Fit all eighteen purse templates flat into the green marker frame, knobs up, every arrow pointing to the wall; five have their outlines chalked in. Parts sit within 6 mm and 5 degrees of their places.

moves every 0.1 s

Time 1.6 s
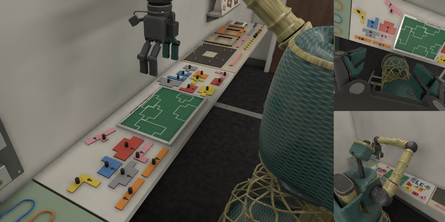C535 R495581424500600500547500588112e552523530

hold
B500500506
B500500521
R500500499 B500500536
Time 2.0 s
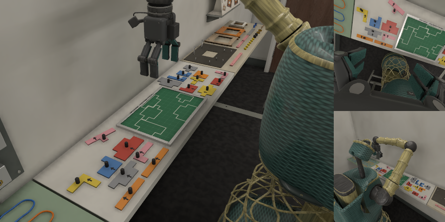C535 R495581421500600500545500589112e549523528

B500500542
R500500498 B500500535
B500500518
R500499502
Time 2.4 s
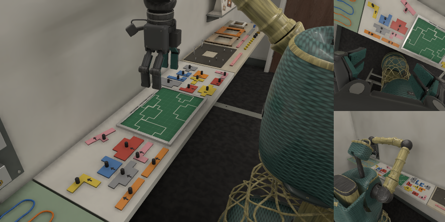C535 R496581407500600501536499593112e540523519

hold
hold
hold
hold
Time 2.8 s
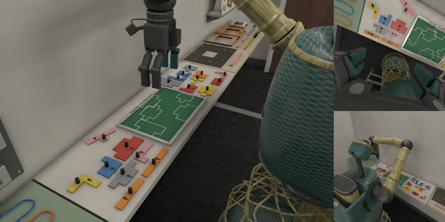C535 R496581408500600500536500593112e540523520

hold
R498507500500501500460
R496516500500501500460
R494527501500502500460
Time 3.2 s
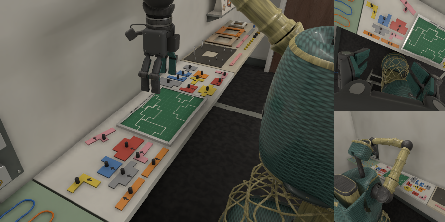C535 R495586408500600500537500593091e539524520

R492535502500502500460
R491543502500502500460
R490547502500503500460
R491550501500503500477
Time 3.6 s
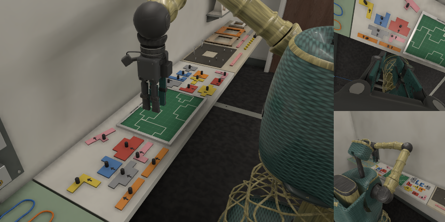C535 R491602409500600500541499591029e534532520

R493550501500503500500
R494550502500502501500e489518499
R494549502499502501500e489518499
R495549501499503500500e488519498
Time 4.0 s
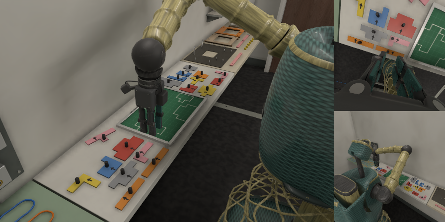C535 R488624409500600500544500590028e528540520

R495548501500503500500
R495542500500502501500
R497534500
R498522501
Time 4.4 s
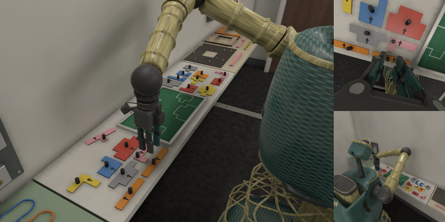C535 R486644410500600500547500588028e523548518

R499513501
R500506500
hold
hold
hold
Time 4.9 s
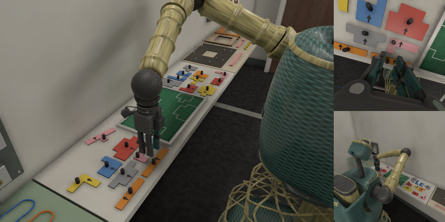C535 R486646410500600500547500588028e523550518

R500510499
R500521498501501499500
R500524498
R500521499500500500496
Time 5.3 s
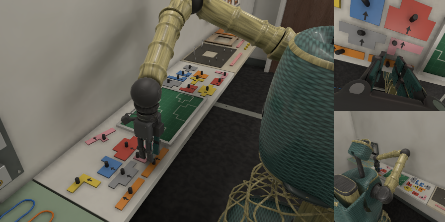C535 R486653409501600501547499588028e520553516

R501516500
R500512501
R500507500
hold
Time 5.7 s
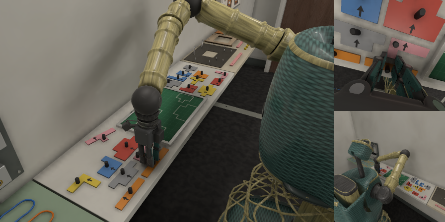C535 R486659409500600501547499588024e519556516

hold
R500500500500500500483
hold
hold
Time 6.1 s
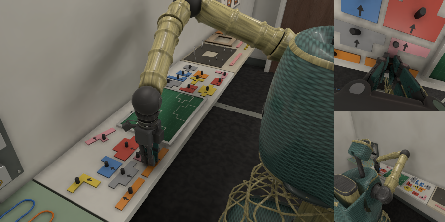C535 R486659409500600501547499588012e519556516

hold
R500498500
R500491500
R500482501
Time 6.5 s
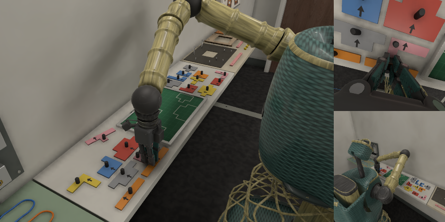C535 R486658409500600501547499588012e520556516

R498473507
R494468515
R488474530
R482486544
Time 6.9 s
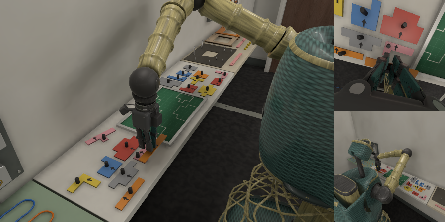C535 R484647414500600500547500588012e524551523

R479495551
R479499551
R480500550e515503533
R480500551e516503531
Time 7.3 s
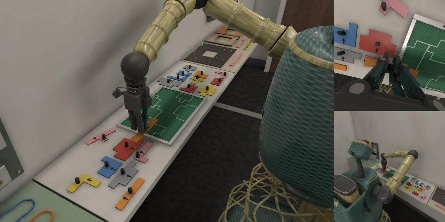C535 R475645436501600500547500588012e530553539

R479500552e516505530
R479500551
R479501549
R481504547
